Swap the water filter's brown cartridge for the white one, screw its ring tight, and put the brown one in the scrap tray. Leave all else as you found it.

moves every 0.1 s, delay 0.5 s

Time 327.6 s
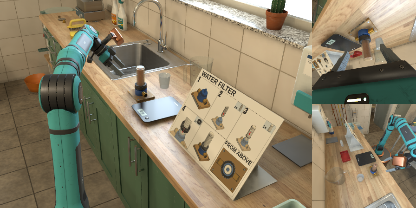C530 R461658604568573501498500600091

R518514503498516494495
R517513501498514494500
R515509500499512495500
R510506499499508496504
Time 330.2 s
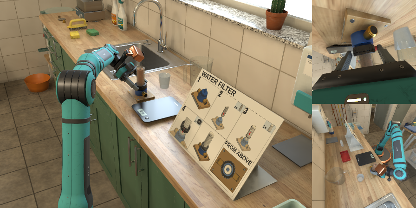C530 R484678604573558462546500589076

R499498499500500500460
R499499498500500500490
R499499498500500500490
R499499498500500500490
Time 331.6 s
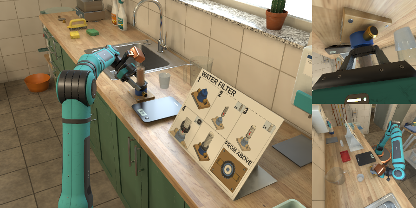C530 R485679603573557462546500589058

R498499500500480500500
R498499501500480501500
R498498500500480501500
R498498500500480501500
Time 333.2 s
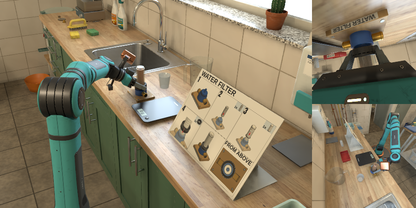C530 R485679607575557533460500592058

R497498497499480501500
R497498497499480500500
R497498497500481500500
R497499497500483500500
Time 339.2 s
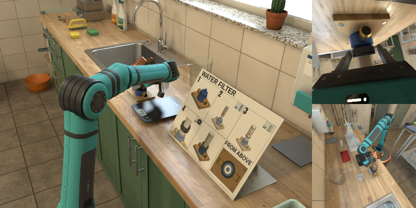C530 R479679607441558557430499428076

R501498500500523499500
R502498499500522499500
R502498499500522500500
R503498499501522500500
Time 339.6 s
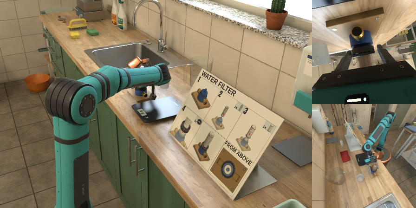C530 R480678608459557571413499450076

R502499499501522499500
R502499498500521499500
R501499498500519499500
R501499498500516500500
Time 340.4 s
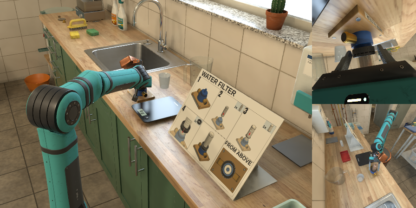C530 R482679608502558582400500503076

R501498498500509500500
R500498498500509500500
R500498498500509500500
R500498498500509500500
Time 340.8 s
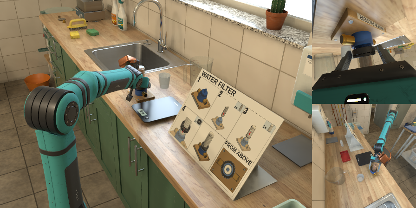C530 R482679608516557580402500520076

R500498498500510500500
R501498498500511499500
R501498499501513499500
R501498499501515500500
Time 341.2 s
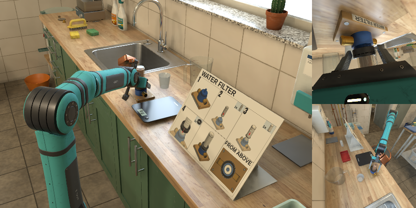C530 R483679608525558578405500531076

R502498498500517500500
R502498497500519500500
R503499497500521500500
R502499497500522500500
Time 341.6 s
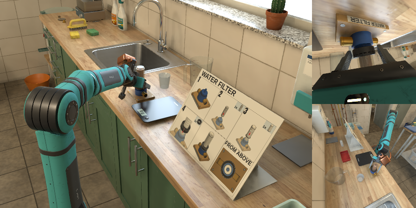C530 R483679607535558574409500542076

R502498497500523499500
R501498497500522499500
R501499497500522499500
R501498497500522500500
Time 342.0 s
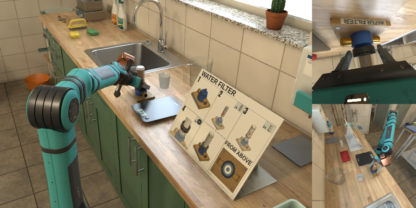C530 R484679607550558565421500561076

R501499496500522500500
R501498497500522500500
R500499496500522499500
R500499496500523500500
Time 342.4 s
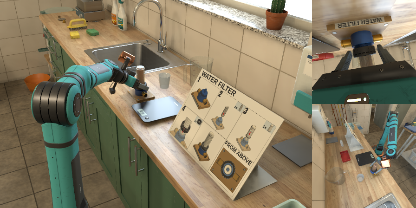C530 R484679607566557549440500580076

R500499496500523500500
R501499497499522500500
R500499497499522500500
R500499497499522500500
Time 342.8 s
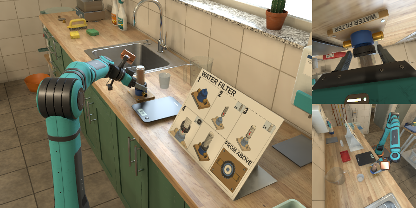C530 R485678606576557530464499593076

R500498496500522500500
R500498496500522499500
R499498496500522499500
R499499496499521500500
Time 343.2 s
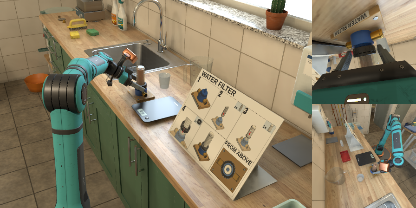C530 R485679605582557507491500600076

R500500497499519500500
R500499497500516500500
R500499498500511500500
R499498497500507500500
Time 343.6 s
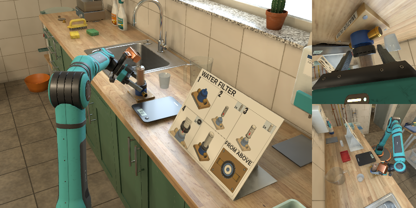C530 R485678604581557485519499598076

hold
hold
hold
R500498499500500500460
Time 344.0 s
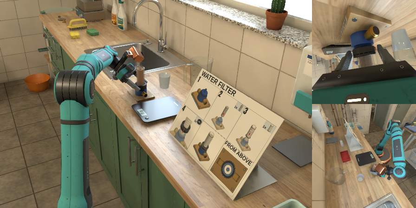C530 R485679604576557469539500592076

R500499499500500500460
R500499499500500500460
R499499498500500500460
R499499498500500500490
R499499498500500500490
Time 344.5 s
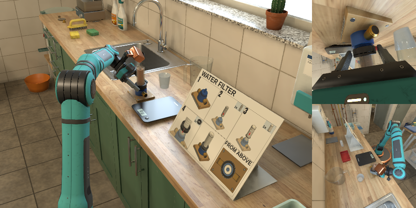C530 R485679603574557464544500590076

R499499498500500500490
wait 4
R499499498500498500500
R499498498500495500500
R499498499500490500500
R499498499500487500500
R499498499500484500500
R499498499500482500500
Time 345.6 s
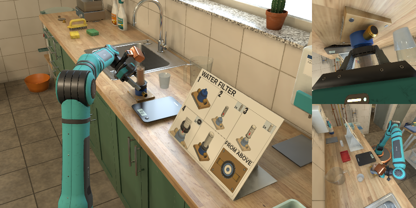C530 R485679604574557464544500590058

R499498500500480500500
R499498500500480500500
R499498500500480500500
R498498500500480500500
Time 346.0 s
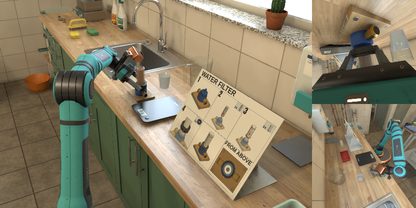C530 R485679604578557474533500595058

R498498500500479500500
R498498500500480500500
R498498499500480500500
R498498499500480500500
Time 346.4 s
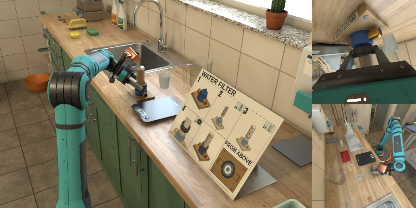C530 R485679605582557493509500600058

R498498499500479500500
R498498499500480500500
R498498499500480500500
R497498499500480500500
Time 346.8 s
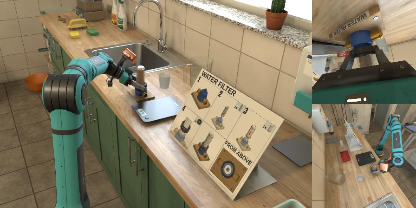C530 R485679606581557514483500599058

R498498499499480500500
R498497499499480500500
R498497499499480500500
R498498498500480501500
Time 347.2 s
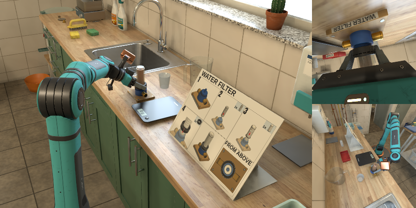C530 R485678606575557534459500591058

R497498498500480501500
R497498498500480500500
R497498498500481500500
R497498497500483500500
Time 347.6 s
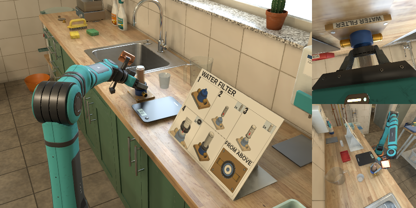C530 R484678607564557552437500578058

R498497497500486500500
R498498497500487500500
R498498497500489500500
R498499497500490500500
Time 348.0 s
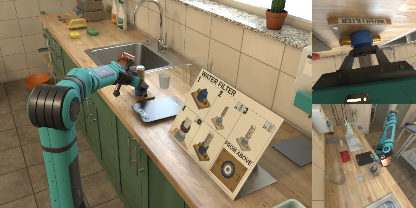C530 R484678608549557566419500559058

R498499497500491500500
R498498497500492500500
R498498497500492500500
R498498497500493500500
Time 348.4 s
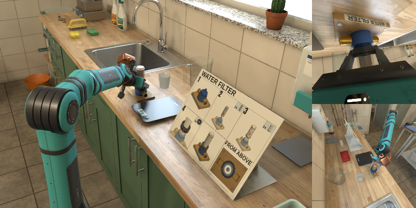C530 R483678608536557574410500543058

R498498497500492500500
R499498497500492500500
R499498497499492500500
R499498497500492500500
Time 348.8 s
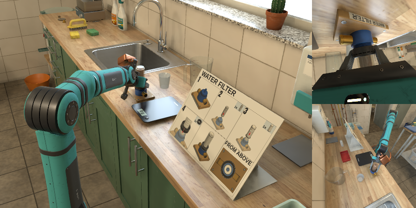C530 R483678608528557577406500534058

R499498497500491500500
R498498497500491500500
R498498497500490500500
R498498497500488500500
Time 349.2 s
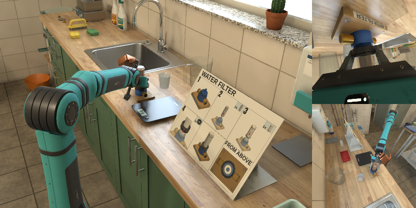C530 R483678608519557580403500524058

R497498497499485500500
R497498497499483500500
R497498497500482500500
R497498497500481500500
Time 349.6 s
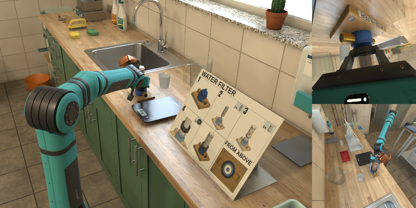C530 R482678608511557581401500513058

R497498496500480500500
R497498496500479500500
R497498496500479500500
R497498496500480500500
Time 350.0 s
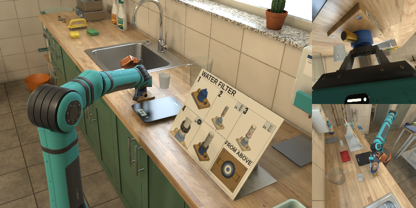C530 R482678608498557582400500497058

R497498496500480500500
R497498496500480500500
R498498496500479500500
R498498495500479500500
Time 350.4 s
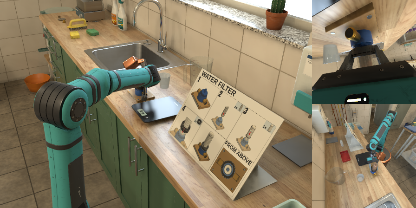C530 R481678608478557579404500473058

R498498495500479500500
R498498496500480500500
R498498495500479500500
R498497495500480500500
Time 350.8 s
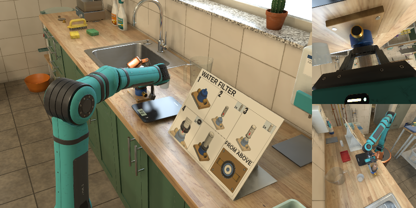C530 R480678608457557570415500447058

R499497496500481500500
R499497496500484500500
R500497496500488500500
R500497496500492500500
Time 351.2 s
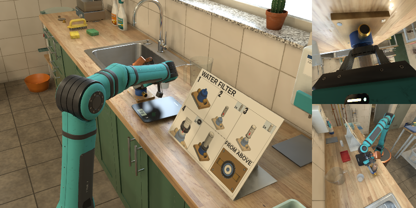C530 R479678607440557556431500427058

R500497497500495500500
hold
hold
hold
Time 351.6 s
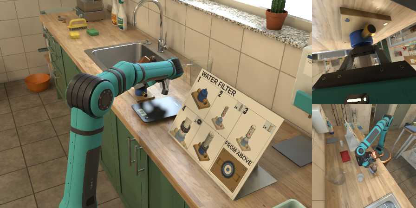C530 R479678607429557541449500414058

R501497497500500500518
hold
hold
hold
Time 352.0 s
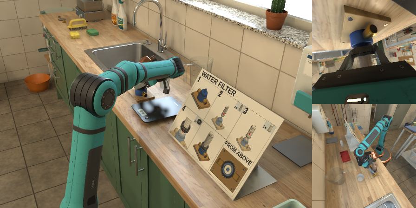C530 R479678606427557537454500411058

R500500500500502500500
R499499499500504500500
R499498499501508500500
R500498500501512500500
R501498501500516500500
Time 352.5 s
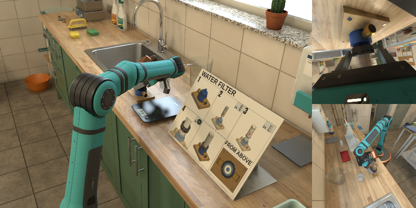C530 R479677606427557537454500411076

R501498501500519500500
R502499502500521500500
R502499501501522500500
R502499500500522499500
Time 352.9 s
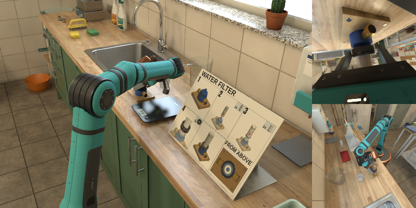C530 R479678606429557540450499413076

R501498499500522499500
R501498499500523499500
R501499499501523500500
R501499500501522500500
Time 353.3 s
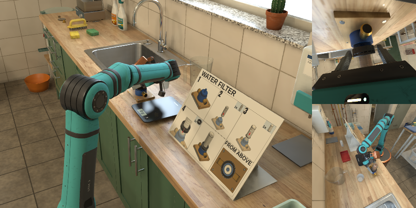C530 R479678607439557555433499426076

R501499500501522500500
R501498500500522499500
R502498499500523499500
R502497499500522499500
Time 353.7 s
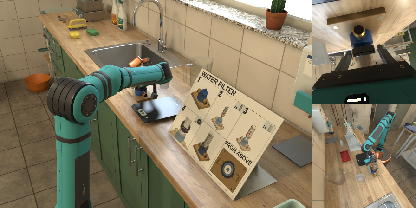C530 R480678608457558569415499447076

R502498498500522500500
R502498498500520500500
R501498498501519500500
R502499499501516499500
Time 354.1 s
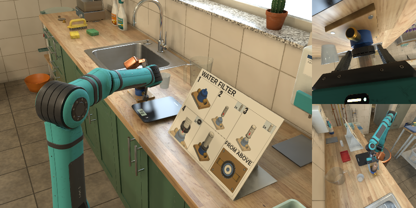C530 R481678608477557579404499473076

R501499499500514499500
R501499499500512499500
R501498498500511500500
R501498498500510500500
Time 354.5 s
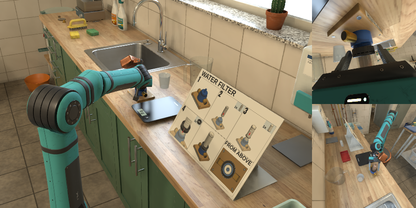C530 R481678608499558582400499499076

R501497498500509500500
R501498498500509500500
R501498498501509500500
R500498498500510500500
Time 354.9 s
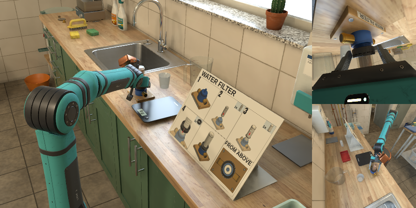C530 R482678608515558580402500518076

R500498499500510500500
R501498499500511500500
R501499498501513500500
R500498498501515500500
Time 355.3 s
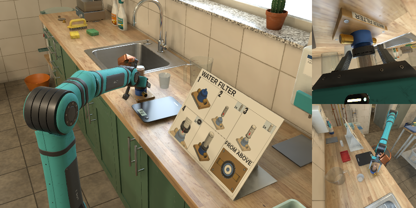C530 R483678608524558578404500529076

R501498497500517500500
R502498498500519500500
R503499498500521500500
R503499498500522499500
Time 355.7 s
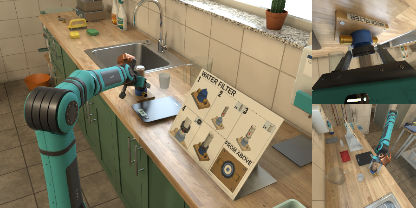C530 R483678608532558575408500539076

R502499497500523499500
R501499496500522499500
R501499496500522500500
R501499495500522500500
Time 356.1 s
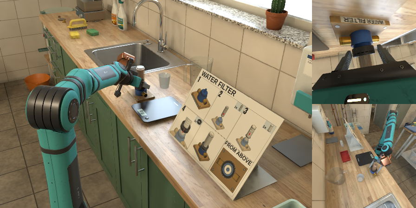C530 R483678607547558566419500558076

R501500496500522500500
R500499497500522499500
R501499497500522499500
R501498497500523500500
